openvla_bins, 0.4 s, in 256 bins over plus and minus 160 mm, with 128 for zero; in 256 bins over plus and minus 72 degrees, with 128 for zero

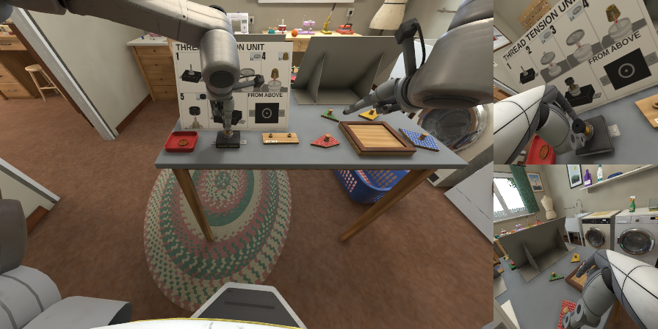R 299 -154 427, -30 3 95, 91 -30 29, 50, tips 11 5 134, 16 97 136, 6 47 80, -11 43 71. L -68 -135 548, 0 70 72, 28 69 -67, 14, tips 15 -30 134, 16 -73 135, 7 -48 68, -11 -47 60. Base. Head 5 46. Camera 1180, 0 -69 -72

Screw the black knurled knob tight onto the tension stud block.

128 128 128 128 128 128 123 128 128 128 128 128 128 128 128 128 128 128 128 129 128 128 128 74 72 45 128 131 128 128 126 128 128 129 133 128 130 132 128 128 128 128 128
